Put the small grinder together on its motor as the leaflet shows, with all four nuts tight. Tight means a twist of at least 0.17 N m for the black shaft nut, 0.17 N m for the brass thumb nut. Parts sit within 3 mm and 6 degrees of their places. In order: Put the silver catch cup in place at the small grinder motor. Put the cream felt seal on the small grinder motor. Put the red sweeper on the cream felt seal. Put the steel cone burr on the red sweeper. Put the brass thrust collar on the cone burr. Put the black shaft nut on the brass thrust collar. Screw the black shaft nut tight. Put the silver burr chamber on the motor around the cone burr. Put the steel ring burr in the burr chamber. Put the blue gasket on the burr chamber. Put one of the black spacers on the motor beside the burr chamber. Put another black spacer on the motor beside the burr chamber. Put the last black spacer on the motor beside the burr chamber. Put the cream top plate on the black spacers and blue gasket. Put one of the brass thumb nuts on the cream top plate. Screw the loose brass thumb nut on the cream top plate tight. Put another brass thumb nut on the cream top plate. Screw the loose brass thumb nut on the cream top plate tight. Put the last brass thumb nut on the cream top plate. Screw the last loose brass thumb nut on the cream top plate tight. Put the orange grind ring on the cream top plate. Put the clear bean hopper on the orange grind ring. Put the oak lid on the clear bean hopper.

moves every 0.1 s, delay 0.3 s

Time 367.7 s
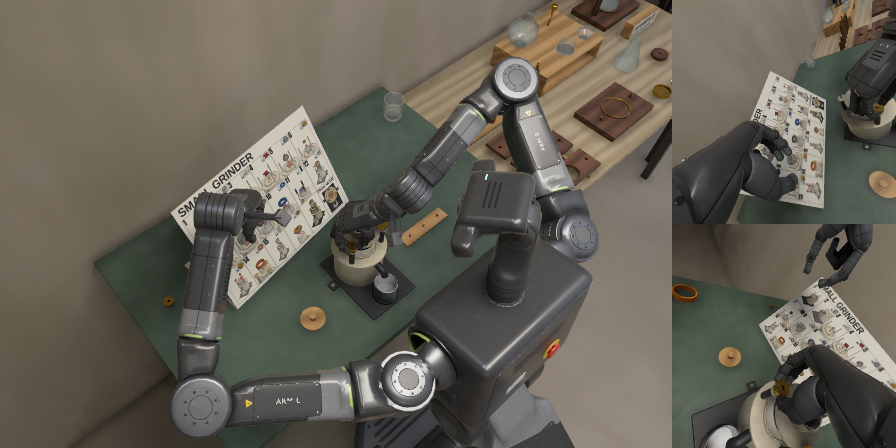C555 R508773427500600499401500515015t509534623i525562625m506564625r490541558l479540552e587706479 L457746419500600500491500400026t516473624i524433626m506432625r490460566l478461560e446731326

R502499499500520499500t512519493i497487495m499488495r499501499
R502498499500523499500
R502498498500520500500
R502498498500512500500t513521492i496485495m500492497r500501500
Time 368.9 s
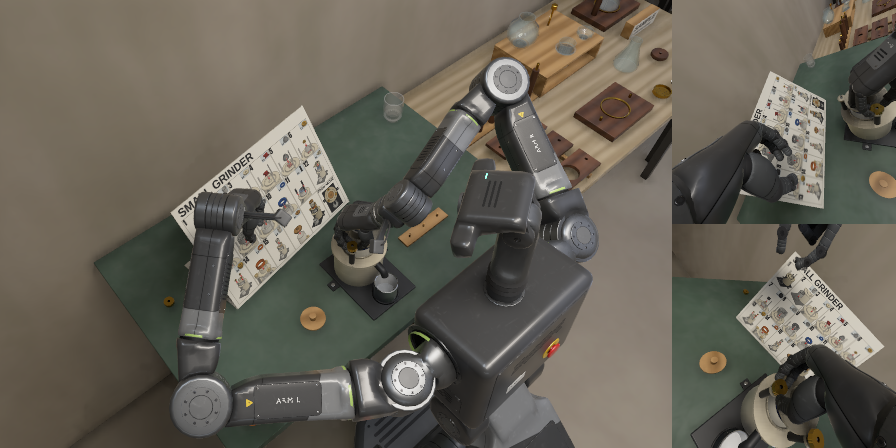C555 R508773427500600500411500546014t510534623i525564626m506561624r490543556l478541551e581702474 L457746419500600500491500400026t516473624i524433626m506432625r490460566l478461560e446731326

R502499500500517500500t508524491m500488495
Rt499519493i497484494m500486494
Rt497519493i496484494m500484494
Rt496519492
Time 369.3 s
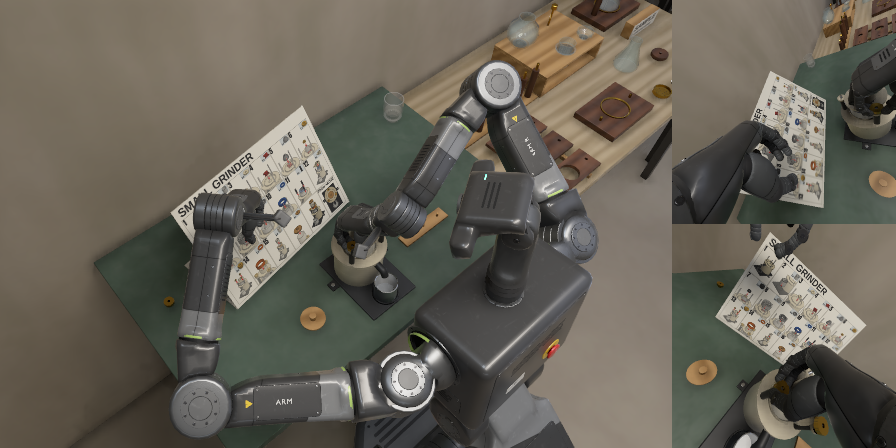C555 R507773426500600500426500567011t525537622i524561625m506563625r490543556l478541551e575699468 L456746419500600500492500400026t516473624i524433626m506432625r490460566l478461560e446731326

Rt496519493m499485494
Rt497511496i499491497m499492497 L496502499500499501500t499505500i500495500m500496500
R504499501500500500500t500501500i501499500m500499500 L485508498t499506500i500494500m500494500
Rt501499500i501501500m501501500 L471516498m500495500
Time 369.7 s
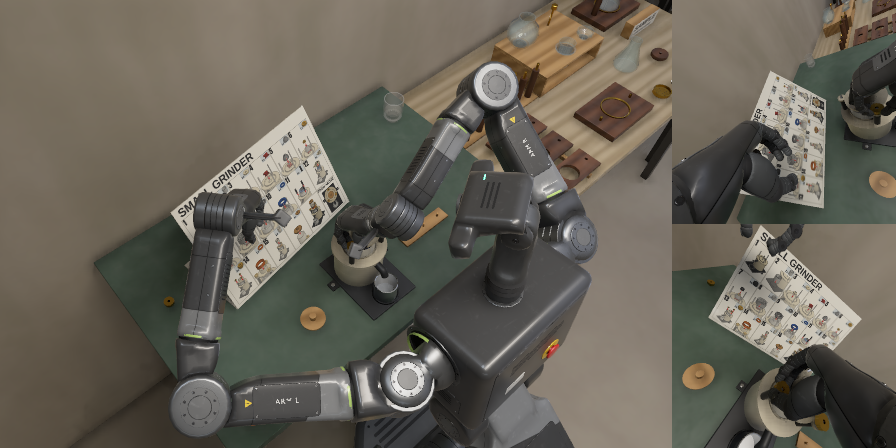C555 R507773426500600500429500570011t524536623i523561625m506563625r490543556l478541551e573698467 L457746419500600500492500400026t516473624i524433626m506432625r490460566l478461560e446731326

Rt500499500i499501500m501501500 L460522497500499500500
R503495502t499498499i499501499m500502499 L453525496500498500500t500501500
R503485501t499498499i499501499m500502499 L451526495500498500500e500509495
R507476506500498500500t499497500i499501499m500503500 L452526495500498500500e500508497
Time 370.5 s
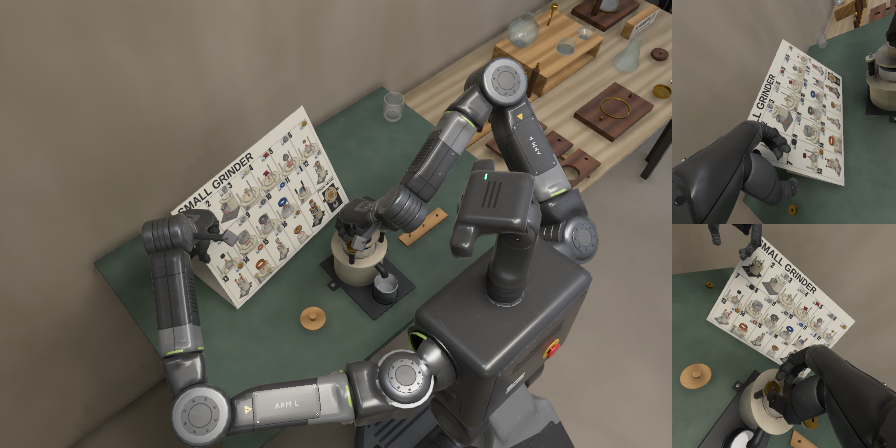C555 R509767428500600500428500569020t525532623i524566625m506567625r490543556l478541551e577696468 L429761417501600500495500400038t515479624i524427626m506426625r490460566l478461560e446737323

R535499542500490500500t495498500r500500504l500500503e565520525 L463537497
R536502542500490500500t497499500r500500504l500500503e567523519 L471545497
R536503542500490500500t498499500r500500502l500500502 L477549497
R536504542500490500500r500500502 L480550498500499500500
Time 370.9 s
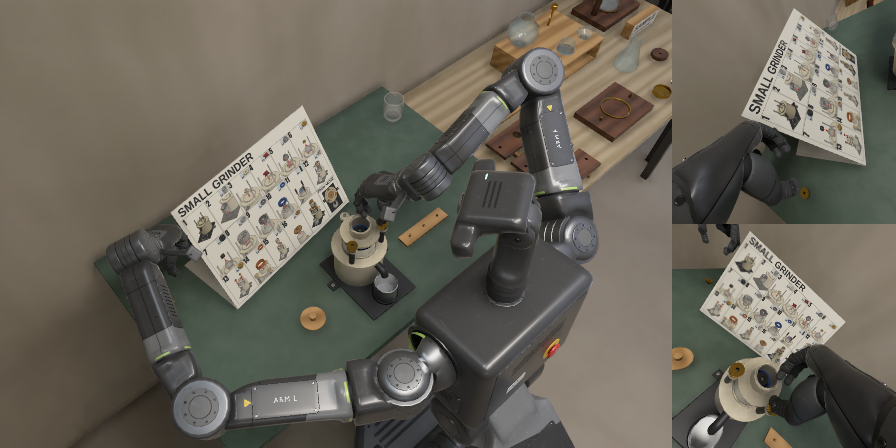C555 R521764443500600500420500560025t518527624i524567625m506567625r490541561l478540556e597699478 L411773416500600500497500400038t515479624i524427626m506426625r490460566l478461560e445740326

R536505543500490500500 L481550498
R536505543501490500500r500500501l501500501 L485545499
R536505542501490500500r500499501 L491538499
R533504538500491500500 L496527499
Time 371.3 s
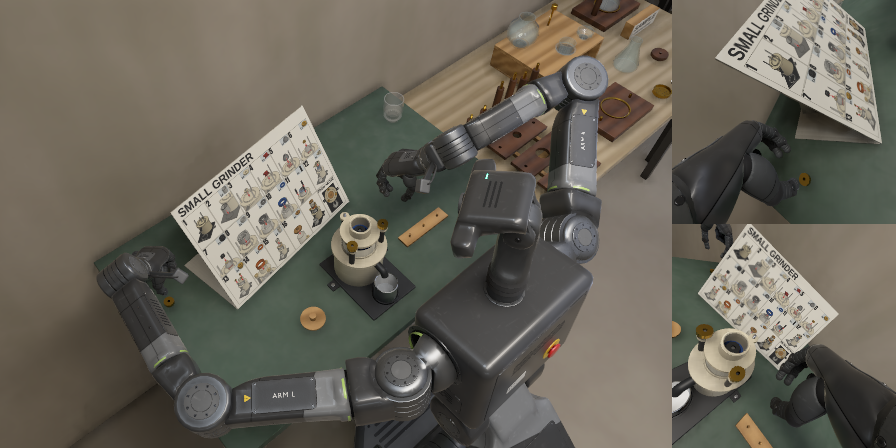C555 R533765457500600500413500550026t516527624i524567625m506567625r490541564l478540558e624710484 L402790415500600499498499400038t515479624i524427626m506426625r490460566l478461560e445747330

R528504532500492500500r500499501l500500501 L499515499
R520502522500494500500 L500505499
R510501511
Re502498498 L501499500
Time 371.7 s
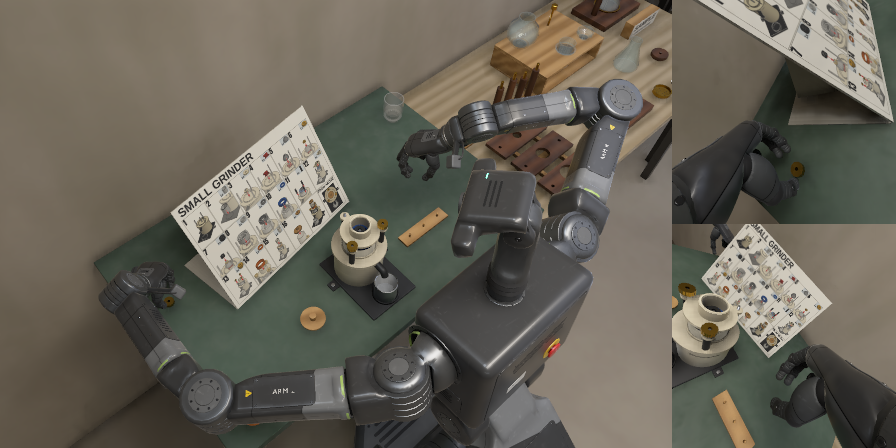C555 R548768475500600499407500537026t515526624i524567625m506567625r490540565l479540559e646724481 L398806414501600499498499400038t515479624i524427626m506426625r490460566l478461560e446754333

hold
hold
hold
hold
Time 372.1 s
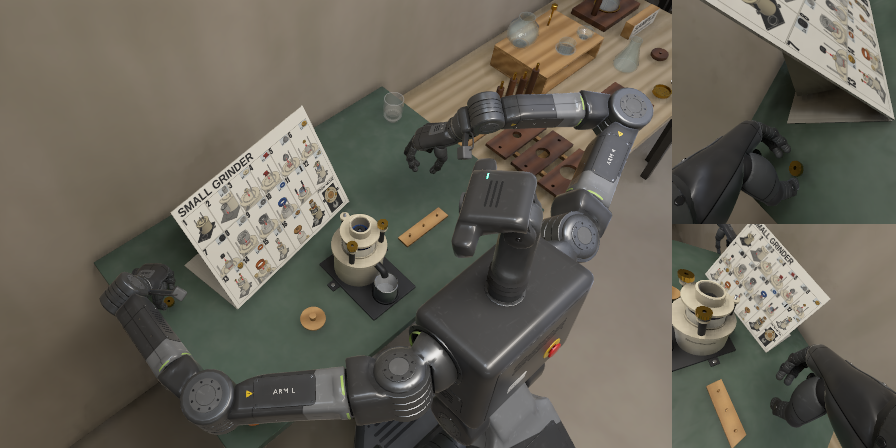C555 R551769479500600499406500533026t515526624i524567625m506567625r490540566l478539560e653728479 L398807414500600499498499400038t515479624i524427626m506426625r490460566l478461560e446754333

hold
hold
hold
R500498499 L502498500
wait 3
L501508500e500500501
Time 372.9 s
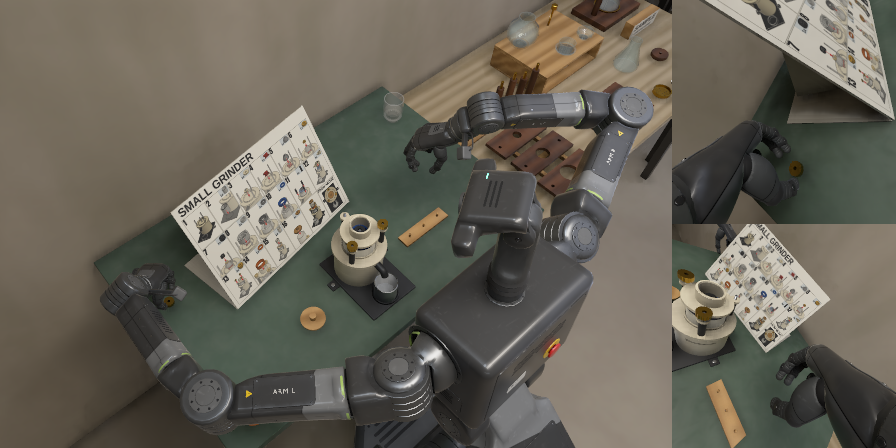C555 R551768479500600500406500533026t515526624i524567625m506567625r490540566l478539560e652727479 L398807414500600499498499400038t515479624i524427626m506426625r490460566l478461560e446754333

L501516501
L501518501
L501513500
L501507500
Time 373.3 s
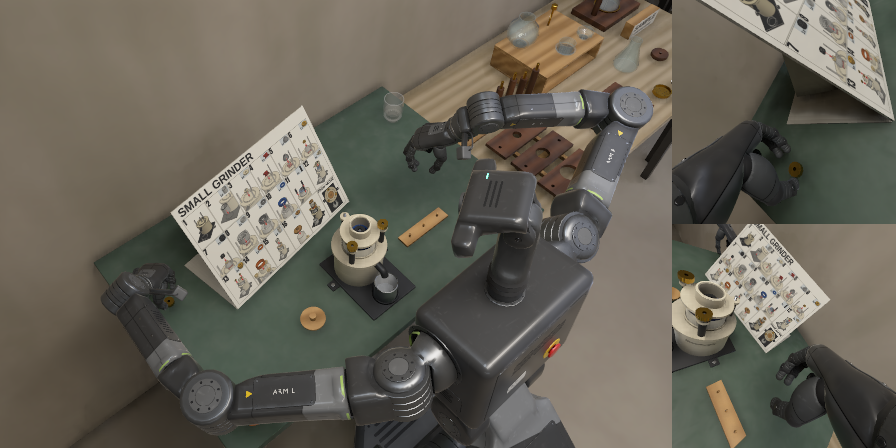C555 R551768479500600500406500533026t515526624i524567625m506567625r490540566l478539560e652727479 L398808415500600500499500400038t515479624i524427626m506426625r490460566l478461560e446754333

L501503499501499501500
L501500500
hold
hold
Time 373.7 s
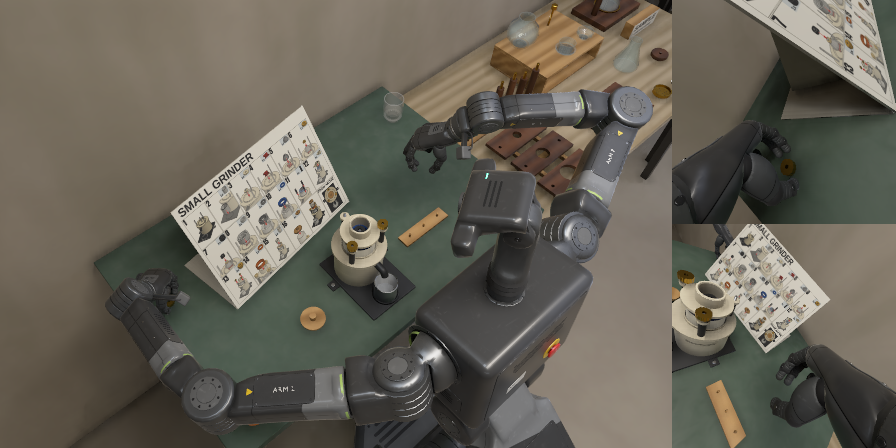C555 R551768479500600500406500533026t515526624i524567625m506567625r490540566l478539560e652727479 L398814415500600499498499400038t515479624i524427626m506426625r490460566l478461560e446756334

hold
Lt500497500i500504500m500502500
Lt500495500i500506500m500505500
Lt500495500i500506500
Lt500495500i500506500m500505500
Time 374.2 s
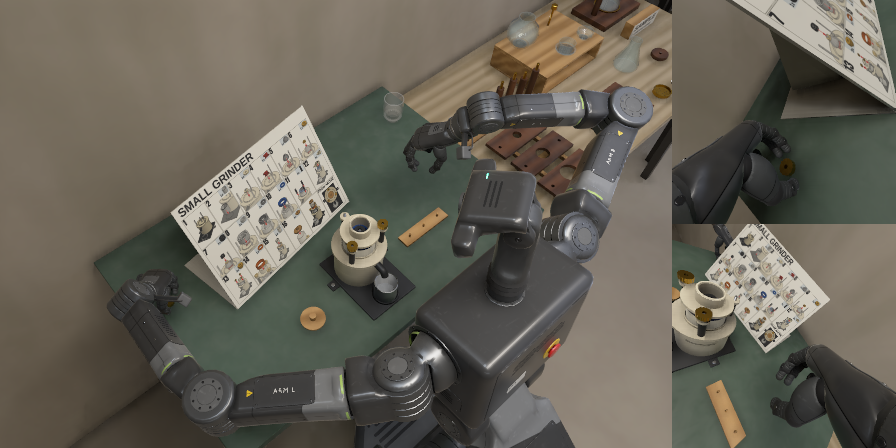C555 R551768479500600500406500534026t515526624i524567625m506567625r490540566l478539560e652727479 L398815415500600500499500400038t515479624i524427626m506426625r490460566l478461560e446757334

Lt500496500i500506500m500505500
Lt500496500i500506500m500505500
Lt500496500i500506500m500505500
Lt500496500i500506500m500505500
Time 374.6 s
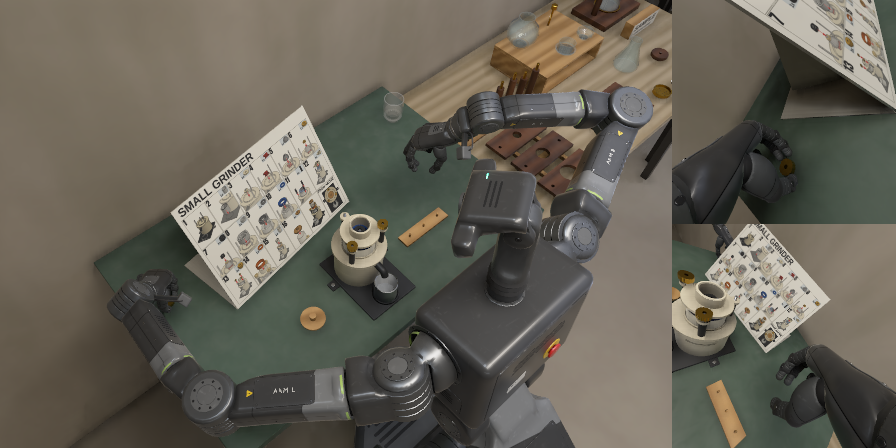C555 R551768479500600500406500533026t515526624i524567625m506567625r490540566l478539560e652727479 L398815415500600500499500400025t515474624i524434626m506432625r490460566l478461560e446757334

Lt500499500i500502500m500501500
Lt501493498i499504498m500502499r500500499l501500499
Lt501486495i498506497m500505497r500500497l501500497
Lt502482494i498508497m500507497
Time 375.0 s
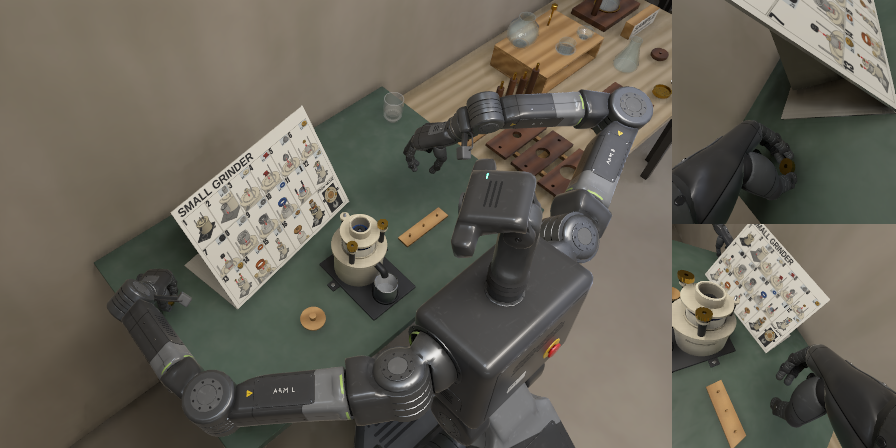C555 R551768479500600500406500533026t515526624i524567625m506567625r490540566l478539560e652727479 L398814415500600500499500400018t515472625i524440626m506437626r490460566l478461560e446757334

Lm500507497r500500497l501500497
Li499510497m500508497r500500497l501500497
L502492500
L503481500r500500497l500500498
